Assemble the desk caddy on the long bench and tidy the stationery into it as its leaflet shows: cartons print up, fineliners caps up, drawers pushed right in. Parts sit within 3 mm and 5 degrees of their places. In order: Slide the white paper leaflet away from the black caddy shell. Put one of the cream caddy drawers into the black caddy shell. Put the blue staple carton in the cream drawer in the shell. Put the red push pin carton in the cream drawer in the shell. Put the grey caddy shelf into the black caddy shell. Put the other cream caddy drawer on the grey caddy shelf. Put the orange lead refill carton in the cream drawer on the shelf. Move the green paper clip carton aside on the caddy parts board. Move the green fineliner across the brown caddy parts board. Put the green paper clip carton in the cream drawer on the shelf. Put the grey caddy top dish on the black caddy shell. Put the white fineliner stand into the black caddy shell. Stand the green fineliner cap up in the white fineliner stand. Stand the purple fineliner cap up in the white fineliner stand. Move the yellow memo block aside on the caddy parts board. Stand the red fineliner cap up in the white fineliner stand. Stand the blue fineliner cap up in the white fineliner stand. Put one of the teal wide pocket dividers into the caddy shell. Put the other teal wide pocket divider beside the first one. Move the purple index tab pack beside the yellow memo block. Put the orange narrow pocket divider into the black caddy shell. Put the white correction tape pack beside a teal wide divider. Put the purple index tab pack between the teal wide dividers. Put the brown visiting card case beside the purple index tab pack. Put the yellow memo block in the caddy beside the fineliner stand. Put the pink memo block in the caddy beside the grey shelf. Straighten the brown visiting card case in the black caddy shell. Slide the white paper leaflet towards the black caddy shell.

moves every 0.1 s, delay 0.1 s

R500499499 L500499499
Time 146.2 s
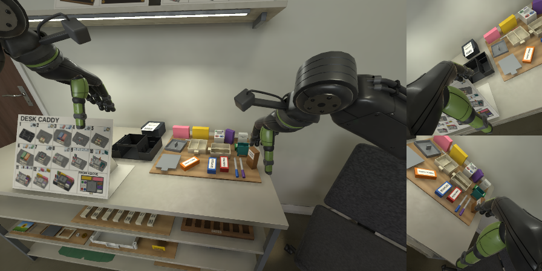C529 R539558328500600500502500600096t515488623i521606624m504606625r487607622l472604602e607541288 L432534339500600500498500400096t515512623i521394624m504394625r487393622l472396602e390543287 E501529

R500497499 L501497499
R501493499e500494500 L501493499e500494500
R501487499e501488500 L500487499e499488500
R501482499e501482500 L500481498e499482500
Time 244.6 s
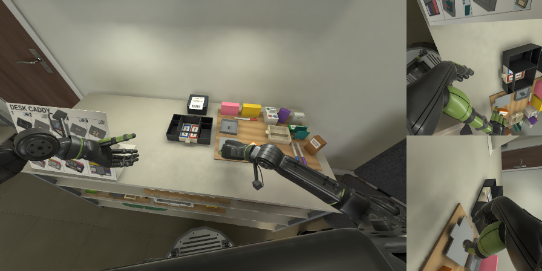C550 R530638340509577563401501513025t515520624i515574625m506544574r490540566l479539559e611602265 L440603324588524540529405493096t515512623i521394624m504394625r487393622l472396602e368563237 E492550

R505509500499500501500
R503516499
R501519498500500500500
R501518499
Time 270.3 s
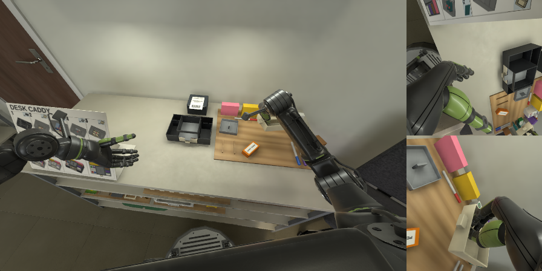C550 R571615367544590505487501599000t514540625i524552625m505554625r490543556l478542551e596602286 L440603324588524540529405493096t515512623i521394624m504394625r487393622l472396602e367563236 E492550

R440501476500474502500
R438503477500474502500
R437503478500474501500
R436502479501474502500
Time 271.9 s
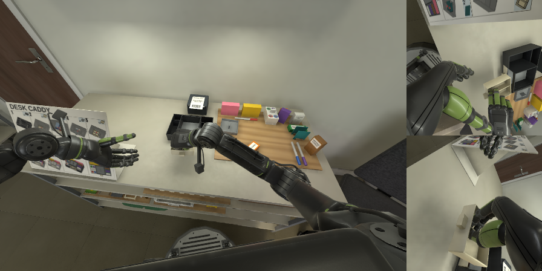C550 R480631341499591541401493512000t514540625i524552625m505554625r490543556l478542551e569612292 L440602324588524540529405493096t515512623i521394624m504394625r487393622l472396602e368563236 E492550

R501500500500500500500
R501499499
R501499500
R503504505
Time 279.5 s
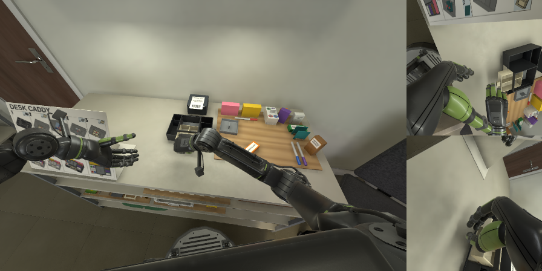C550 R482638342506591542401500514008t515536624i523558625m506560625r490540565l479539559e569612291 L440602324588524540529405493096t515512623i521394624m504394625r487393622l472396602e368563236 E492550

R503497518i500502500
R503498520t500499500
R504498520
R504498520
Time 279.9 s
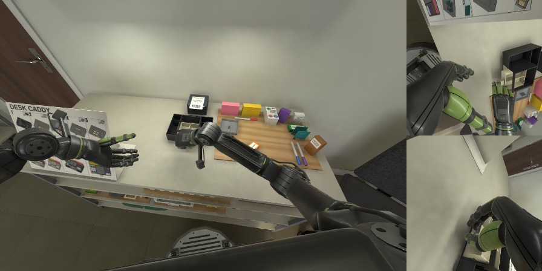C550 R483637349506591542401500514012t515534625i523560626m507560625r490540566l479539560e568610294 L440602324588524540529405493096t515512623i521394624m504394625r487393622l472396602e368563236 E492550

R503498519
R503498514
R502499508
R502499504
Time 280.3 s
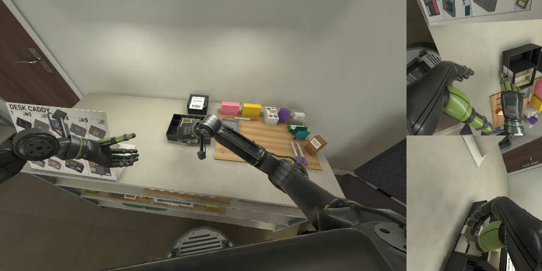C550 R484637357506591542401500514012t515533625i523560626m507560625r490540566l479539560e567608297 L440602324588524540529405493096t515512623i521394624m504394625r487393622l472396602e368563236 E492550

Rm499501501
hold
hold
R502492494
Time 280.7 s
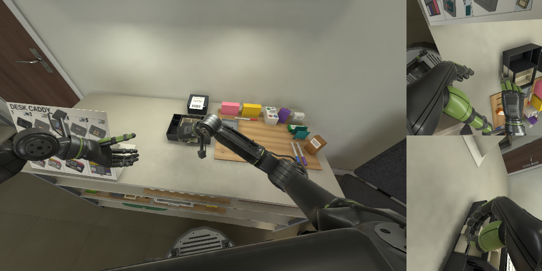C550 R484637358506591541401500513012t515533625i523560626m507560625r490540566l479539560e567607297 L440602324588524540529405493096t515512623i521394624m504394625r487393622l472396602e368563237 E492550

R501485485
R499481481
R499480484
R500486491
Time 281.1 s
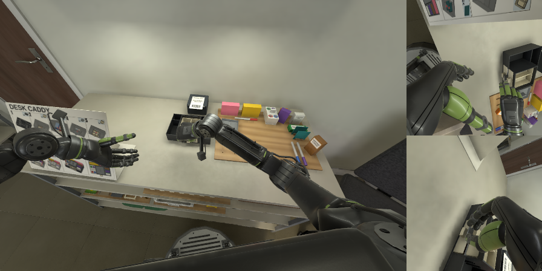C550 R483632352506591542401500514013t515533625i523560626m506561626r490540566l479539560e568608296 L440602324588524540529405493096t515512623i521394624m504394625r487393622l472396602e368563236 E492550

R500494496
hold
hold
R519501499498505502500t500495500i500505500m500505500
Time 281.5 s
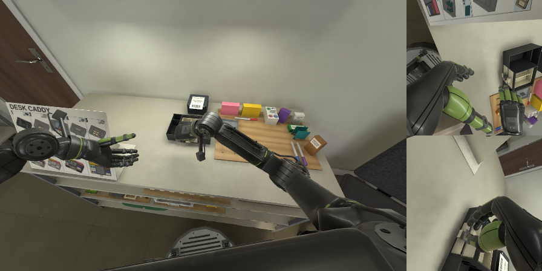C550 R483629350506591542401500514013t515533625i523560626m506561626r490540566l479539560e568607297 L440602324588524540529405493096t515512623i521394624m504394625r487393622l472396602e368563236 E492550

R539503498497511505500t500483500i500517500m500517500
R554504497496515505500t500481500i500519500m500519500
R562505497496518505500
R563506498497519503500
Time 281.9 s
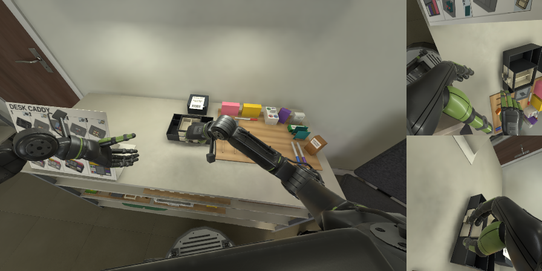C550 R498630349507593537404496528040t515520625i524575626m506575626r490540566l479539560e580609291 L440602324588524540529405493096t515512623i521394624m504394625r487393622l472396602e368563236 E492550

R563506499497519501500
R563506499497518500500e535495471
R563506497498518499500
R560507497498518497500
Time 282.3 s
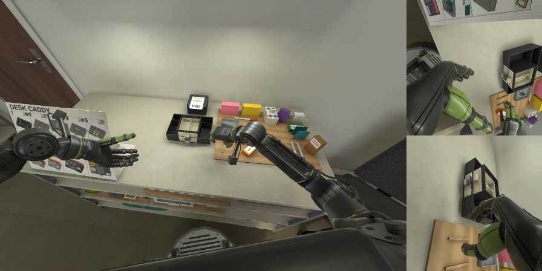C550 R525633349513594530416494554052t515514625i524580626m506581626r490540566l479539560e597608278 L440602324588524540529405493096t515512623i521394624m504394625r487393622l472396602e368563236 E492550

R554508497499516496500
R543507496499512497500
R531504495499509497500
R517501496500505498500
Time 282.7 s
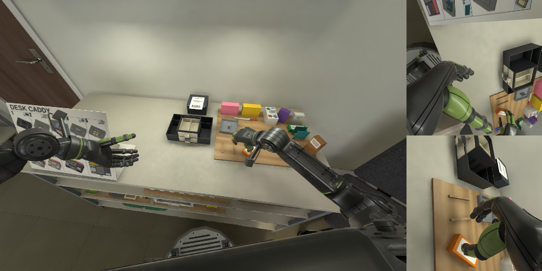C550 R549637347523594524431499572052t515513625i524580626m506581626r490540566l479539560e608604267 L440603324588524540529405493096t515512623i521394624m504394625r487393622l472396602e367563236 E492550

hold
R501499499
hold
R501500499
R502505499
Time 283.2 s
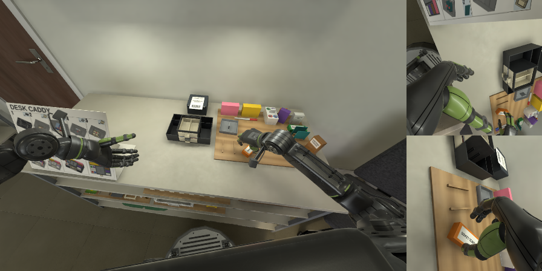C550 R553637346526594523434500575052t515513625i524580626m506581626r490540566l479539560e611603265 L440603324588524540529405493096t515512623i521394624m504394625r487393622l472396602e368563237 E492550

R503512498500500499500
R501517497
R500519496
R500512497
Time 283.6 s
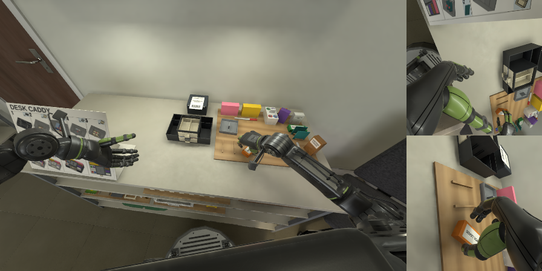C550 R554643346527594522434501575052t515513625i524580626m506581626r490540566l479539560e610604263 L440603324588524540529405493096t515512623i521394624m504394625r487393622l472396602e367563237 E492550

hold
hold
R500499499
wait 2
R500499499
R499499499
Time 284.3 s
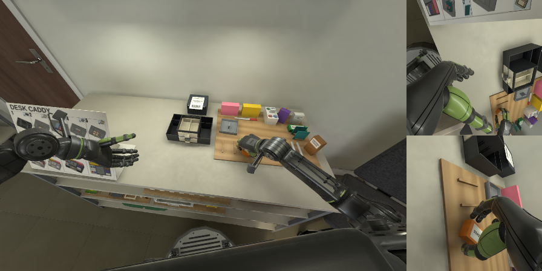C550 R554646345527594523434500575052t515513625i524580626m506581626r490540566l479539560e610605262 L440603324588524540529405493096t515512623i521394624m504394625r487393622l472396602e367563237 E492550

hold
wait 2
Rt500507500i500495500m500495500
hold
Rt500506500i500495500m500495500
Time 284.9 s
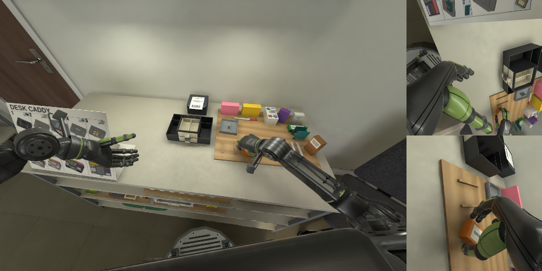C550 R553646345526594523434500575050t515515625i523579626m506580626r490540566l479539560e609605262 L440603324588524540529405493096t515512623i521394624m504394625r487393622l472396602e367563237 E492550

Rt500505500i500495500m500494500
Rt500504500i500495500m500494500
Rt500504500i500494500m500494500
Rt500503499i500498499m500498499
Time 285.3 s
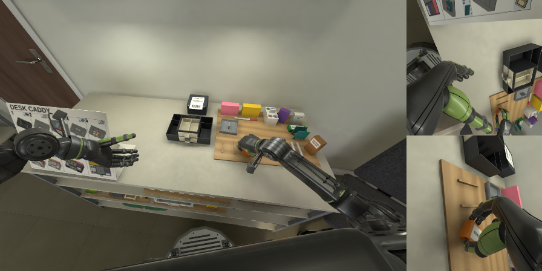C550 R553646345526594523434500575037t515521625i524573626m506573626r490540566l479539560e609605262 L440603324588524540529405493096t515512623i521394624m504394625r487393622l472396602e367563237 E492550

Rt501512497i500495499m500495498r500500498l500500498
Rt502521495i499492498m500492497r500500497l501500497
Rt502523494i499490498m500490497r500500497
Ri499489497m500489496r500500497l501501497
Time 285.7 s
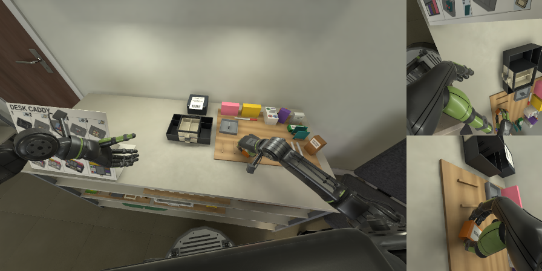C550 R553646345527594523434500575034t515523624i524572625m506572625r490540564l479539558e609605262 L440603324588524540529405493096t515512623i521394624m504394625r487393622l472396602e367563237 E492550

Rr500500497
Rr500500497l500500498
Rr500500497l500500498
R501493499
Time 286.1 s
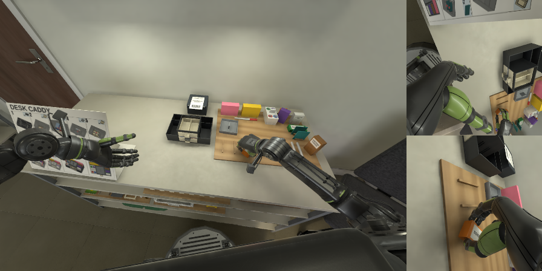C550 R553646345527594523434500575033t515523624i524571625m507571625r490540561l479540555e609605262 L440603324588524540529405493096t515512623i521394624m504394625r487393622l472396602e367563237 E492550

R501483499m499489497r500501497l500501498
R501475499
R501473499
R502478500r499501499l500501498
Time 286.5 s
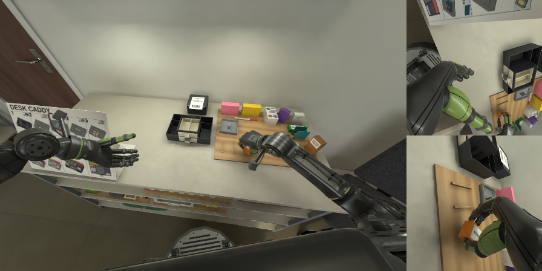C550 R554638345526594523434500575033t515523624i524571625m506571625r490541558l479541553e611603264 L440603324588524540529405493096t515512623i521394624m504394625r487393622l472396602e367563237 E492550

hold
R500497499
R500499499r500501499
hold
R492496503499497501500
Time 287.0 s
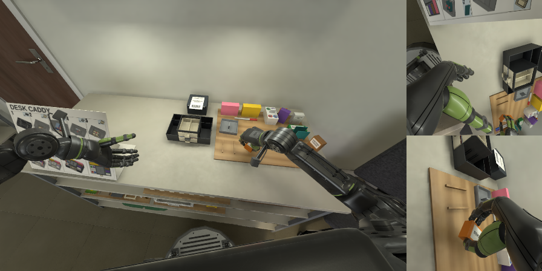C550 R554634345526594523434500575033t515523624i524571625m506571625r490542556l478541551e612601265 L440603324588524540529405493096t515512623i521394624m504394625r487393622l472396602e367563237 E492550

R477490509498492503500
R463485515496488504500
R455482520495486504500
R451480523494484505500
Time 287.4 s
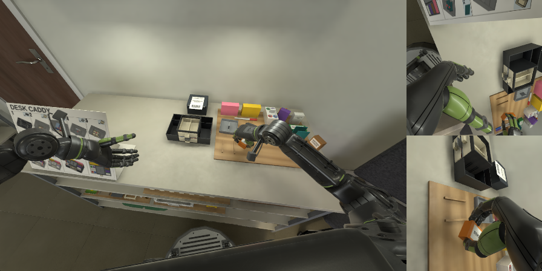C550 R544631349521595522427501568033t515523624i524571625m506571625r490542556l478541551e606603274 L440603325588524540529405493096t515512623i521394624m504394625r487393622l472396602e367563237 E492550

R449479522494483505500
R448479520494483504500
R450481519494484504500
R449480521494484504500
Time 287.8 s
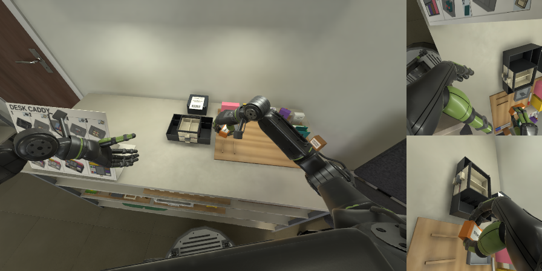C550 R522623359510598516412501547033t515523624i524571625m506571625r490542556l478541551e590601293 L440603324588524540529405493096t515512623i521394624m504394625r487393622l472396602e368563236 E492550

R448478522494484503500
R449478520494484503500
R453480518494485503500
R465491513495489502500
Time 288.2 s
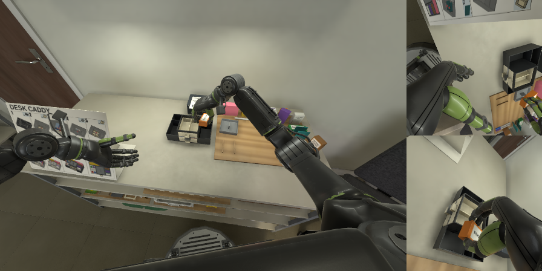C550 R499614368502600507403501524033t515523624i524571625m506571625r490542556l478541551e568591309 L440603324588524540529405493096t515512623i521394624m504394625r487393622l472396602e368563236 E492550

R482509506498494501500
R496516502
R502508500
R502501499500500500500
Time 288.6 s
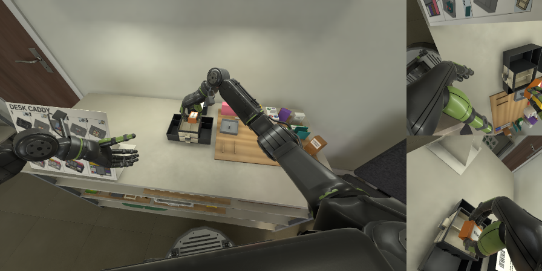C550 R489615372500600503401500513033t515523624i524571625m506571625r490542556l478541551e556586313 L440603324588524540529405493096t515512623i521394624m504394625r487393622l472396602e368563236 E492550

hold
hold
R501501495501501500500
R502502492502501501500
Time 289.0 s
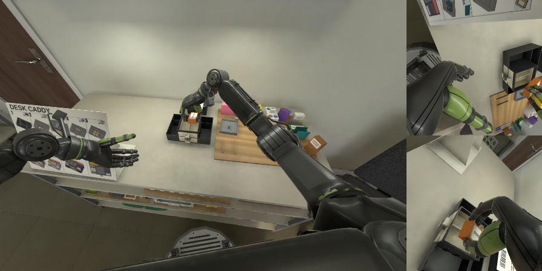C550 R488616372501600503401500513033t515523624i524571625m506571625r490542556l478541551e556587313 L440603324588524540529405493096t515512623i521394624m504394625r487393622l472396602e368563236 E492550

R503502494
R502501498
R501504500
R501509500
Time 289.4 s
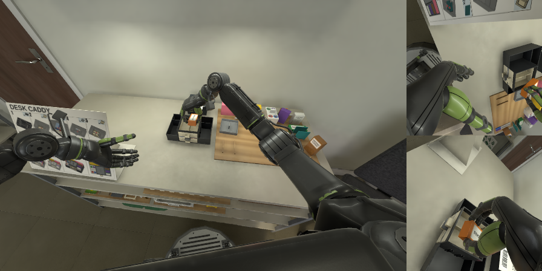C550 R489617370500600504401499514033t515523624i524571625m506571625r490542556l478541551e558589312 L440603324588524540529405493096t515512623i521394624m504394625r487393622l472396602e368563236 E492550

R501512499
R500511499
R500506499
hold
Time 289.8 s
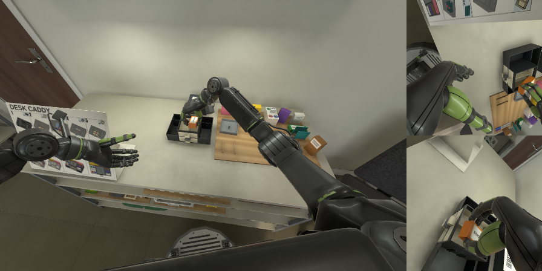C550 R488623371500600504401499514033t515523624i524571625m506571625r490542556l478541551e557591311 L440603324588524540529405493096t515512623i521394624m504394625r487393622l472396602e368563236 E492550

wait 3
R502499499
hold
hold
R501498499
hold
R501499499
R501504500500500499500
R502508500
